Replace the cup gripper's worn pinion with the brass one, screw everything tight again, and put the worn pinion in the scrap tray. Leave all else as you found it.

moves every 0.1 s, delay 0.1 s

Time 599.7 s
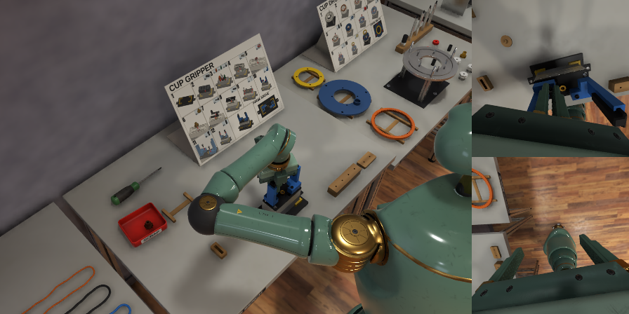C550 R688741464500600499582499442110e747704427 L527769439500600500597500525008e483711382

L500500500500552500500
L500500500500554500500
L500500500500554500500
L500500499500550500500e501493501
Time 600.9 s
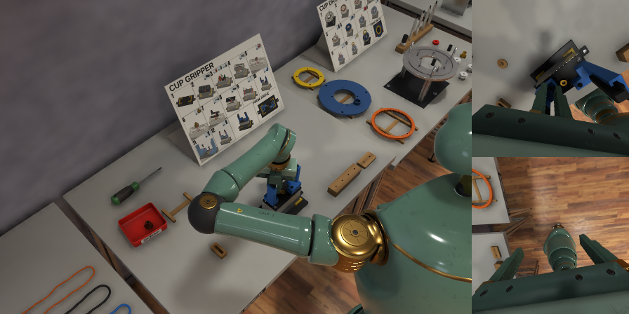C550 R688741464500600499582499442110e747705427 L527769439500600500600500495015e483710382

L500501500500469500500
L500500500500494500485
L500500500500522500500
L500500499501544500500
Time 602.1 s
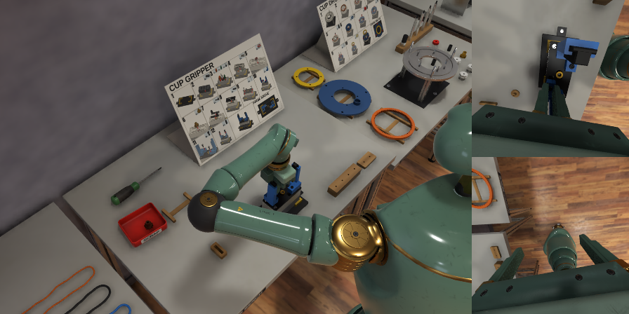C550 R688741464501600499582499442110e747705427 L526769439499600500567501425022e483709382

L500500500500448500500
L500500499500446500500
L500500499500446500500
L500501500500450500500
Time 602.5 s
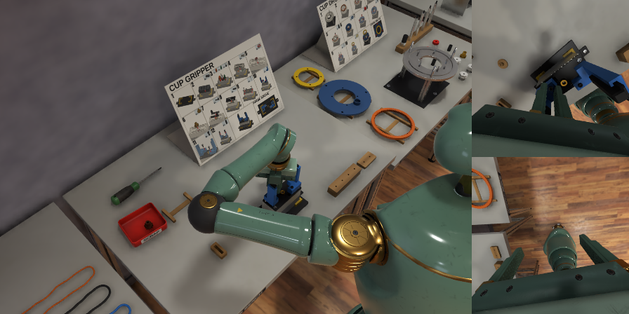C550 R688741464501600499582499442110e747705427 L527768439500600500600500495015e483710382

L500501500500469500500
hold
L500500500501499500500
hold
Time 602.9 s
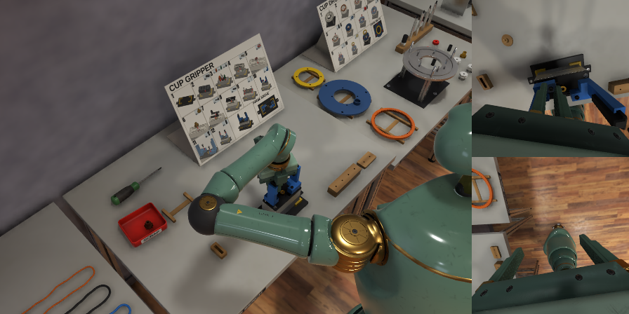C550 R688741464500600499582499442110e747705427 L527769440500600500595500532015e483712382

hold
L500500499500523500485
L500500499500546500500e501492501
L500500499500553500500
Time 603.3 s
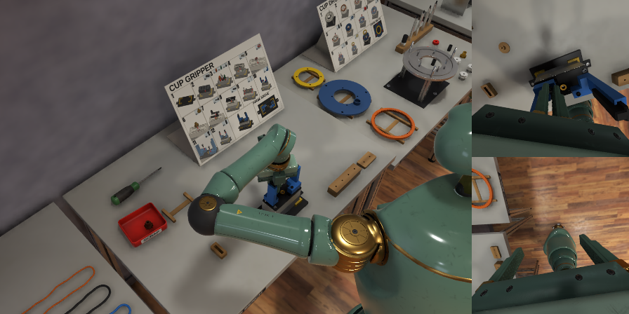C550 R688741464500600499582499442110e747705427 L527769439500600500600500509008e483711382

L500500500500554500500
L500500500500554500500
L500500500500550500500
L500499500500532500500
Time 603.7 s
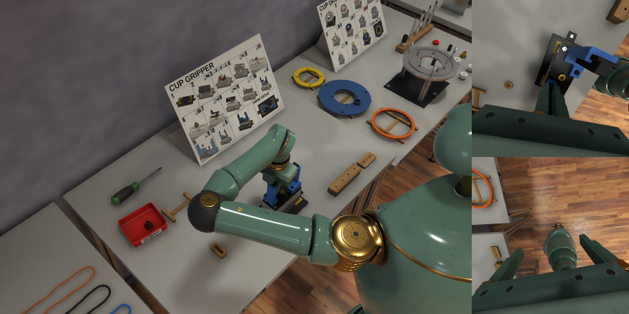C550 R688741464500600499582499442110e747705427 L526769439500600500574500433008e483709382

L501498499500507500514
L501499499500478500507
L500499500500456500500
L499500500500448500500
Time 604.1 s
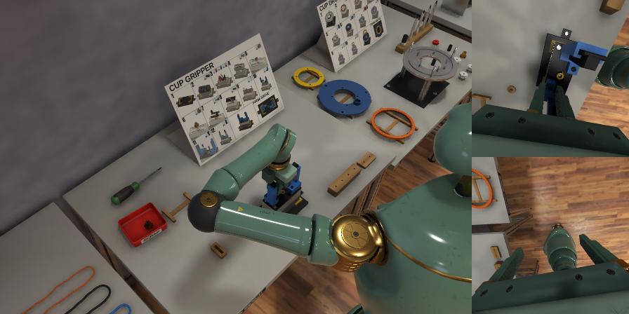C550 R688741464500600499582499442110e747705427 L527769439500600500578500437015e483709382

L499500499500446500500e501502501
L500500499500445500500
L500500500500449500500
L500501500500469500500
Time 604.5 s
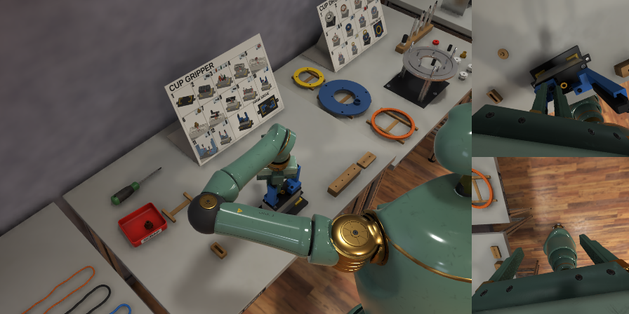C550 R688741464500600499582499442110e747705427 L527769439500600500599500515015e483710382

L500500500500494500485
L500500499500522500500
L500500500500544500500
L500500500500553500500
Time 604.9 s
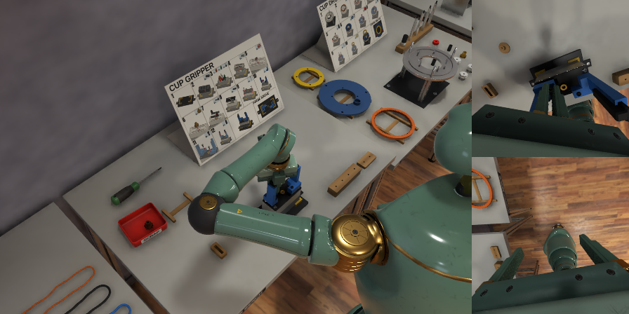C550 R688741464500600499582499442110e747705427 L527769439500600500600500509008e483711382

L500500499500554500500
L501500499500554500500
L501500499500550500500e500494500
L501499499500531500500
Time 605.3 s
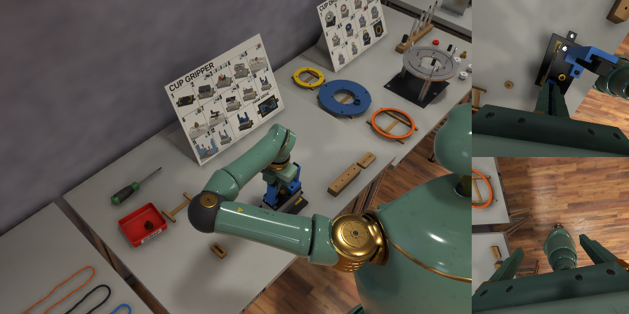C550 R688741464501600499582499442110e747705427 L526769439500600500574500432008e483709382

L500499499500506500514
L501499499500479499507
L501499500500457499500
L500500500500447500500
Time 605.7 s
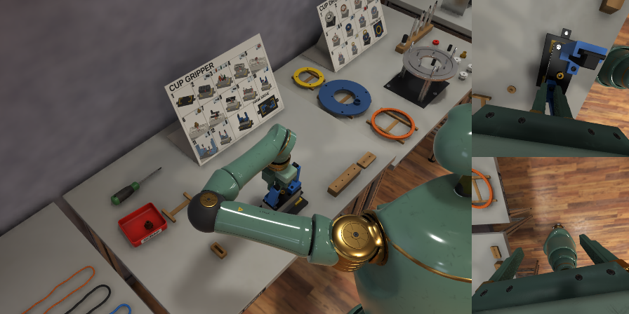C550 R688741464500600499582499442110e747705427 L527769439500600500578500437016e483708382

L500501499500445500500
L501501498499446500500e499502499
L501501497499450499500
L501503496499469499500
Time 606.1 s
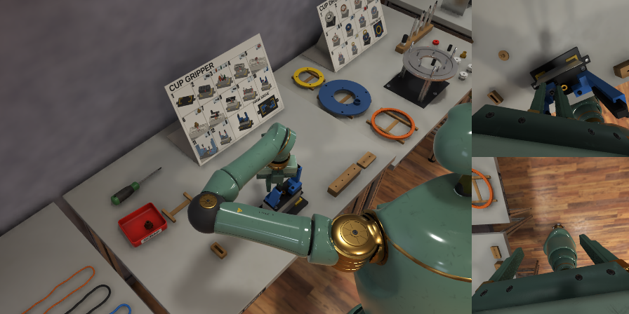C550 R688741464500600499582499442110e747705427 L527768440499600501599500514017e483710382

L500502499500493500485
L500500500500521500500
L500500500500543500500
L500500500500552500500
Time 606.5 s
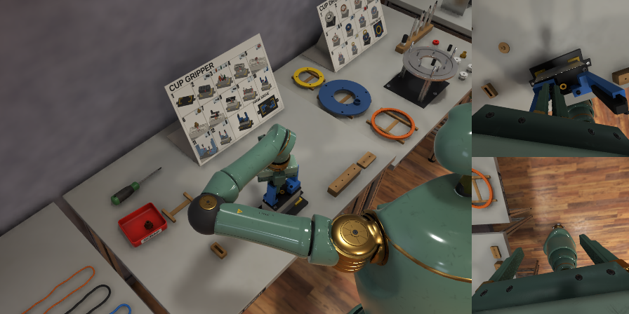C550 R688741464500600499582499442110e747705427 L527769439500600500600500508008e483711382

L500500500500554500500
L501500500500554500500
L501500499500551500500
L500499499500531500500
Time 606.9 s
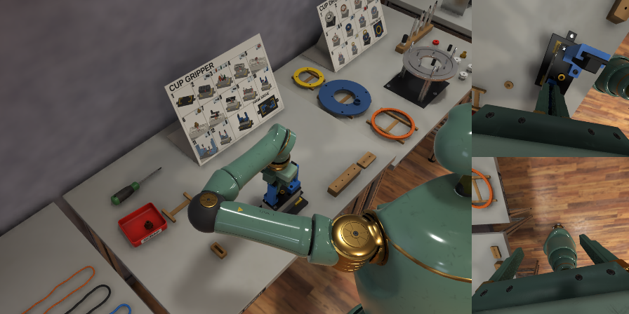C550 R688741464501600499582499442110e747705427 L526769439500600500574500433008e483709382

L500498499500507500514
L500498500500478500507e500497500
L500499500500456500500
L500500500500447500500
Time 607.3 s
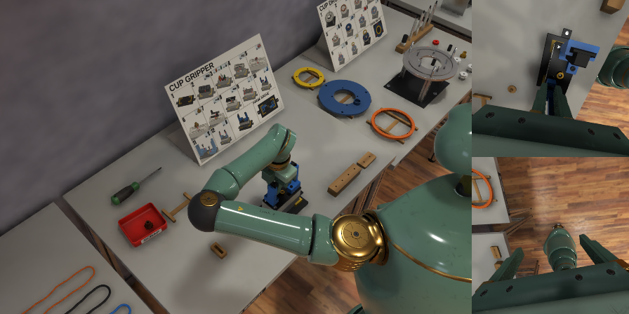C550 R688741464500600499582499442110e747704427 L526768439499600500578501438015e483708382

L500501500500447499500
L500501500500447499500
L500501499500450500500
L500500499500469501500
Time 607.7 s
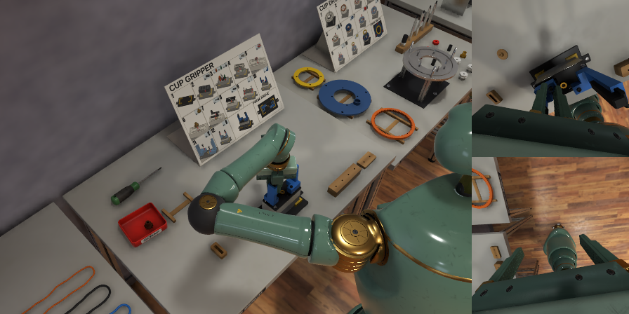C550 R688741464501600499582499442110e747704427 L527769440500600500599500515015e483711382

L500500500500490500500
L500500500500498500500
hold
hold
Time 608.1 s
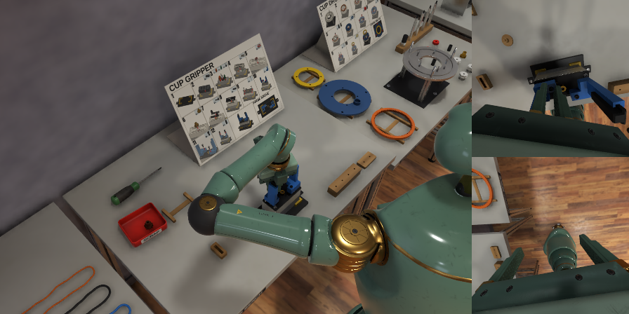C550 R688741464500600499582499442110e747704427 L527769440500600500594500533015e483712382

L500500500500524500485
L500500500500547500500
L500500499500553500500e501492501
L500500499500554500500
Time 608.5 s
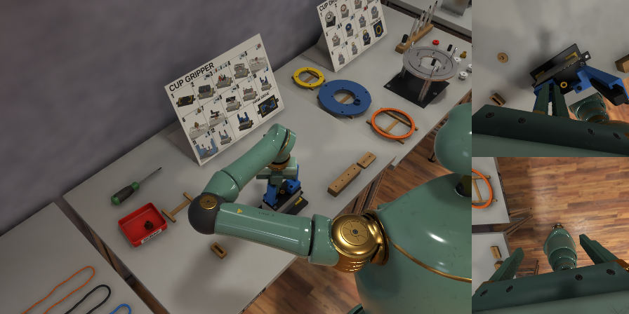C550 R688741464500600499582499442110e747704427 L527769440500600500599500488008e483711382

L501500500500554500500
L501500500500550500500
L500499500500531500500
L500499500500507500514
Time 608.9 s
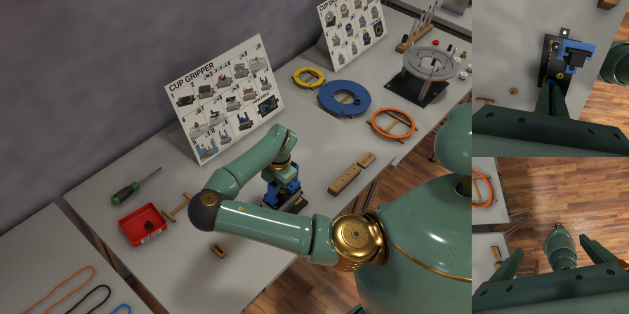C550 R688741464501600499582499442110e747704427 L526769440499600500564501423008e483708382

L500498499500478500507
L500498499500456500500
L500500500500448500500
L500500500500447500500
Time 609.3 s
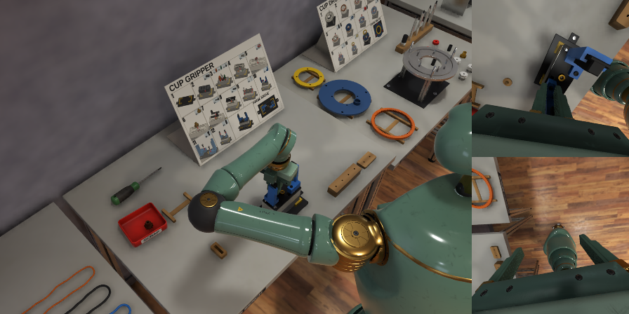C550 R688741464500600499582499442110e747704427 L527768439499600500589501455015e483709382

L500500500500446500500e499502499
L500501499500449500500
L500500500500469500500
L500500500500494500485
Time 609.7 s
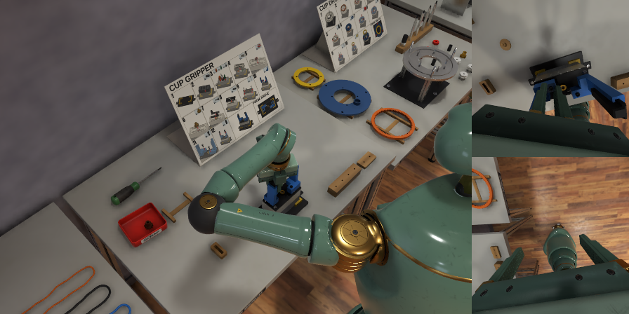C550 R688741464500600499582499442110e747705427 L527769440500600500596500529015e483711382

L500500499500522500500
L500500499500544500500
L500500500500552500500
L500500500500554500500
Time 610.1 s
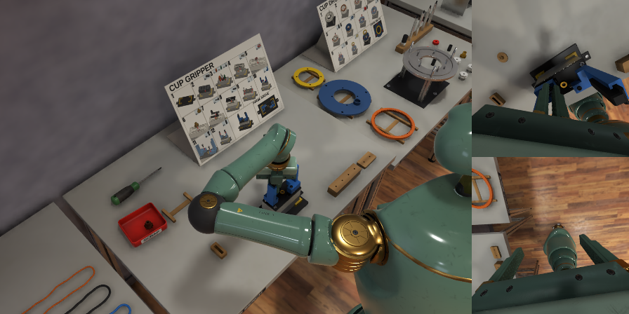C550 R688741464500600499582499442110e747705427 L527769440500600500599500488008e483710382

L500500499500554500500
L501500499500551500500
L501499499500531499500
L500499500500506499515e501496501
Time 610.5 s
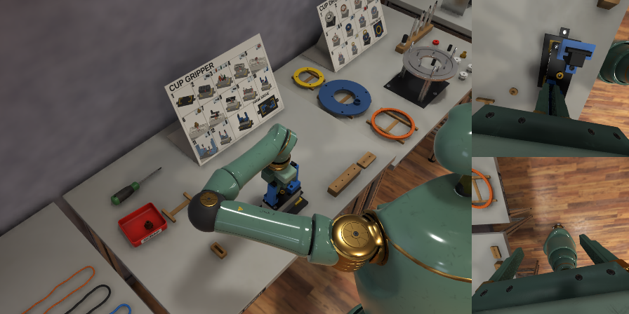C550 R688741464501600499582499442110e747705427 L526769439499600500563501423008e483709382

L500499500500478500507
L500499499500456500500
L500500499500448500500
L500500500500447500500
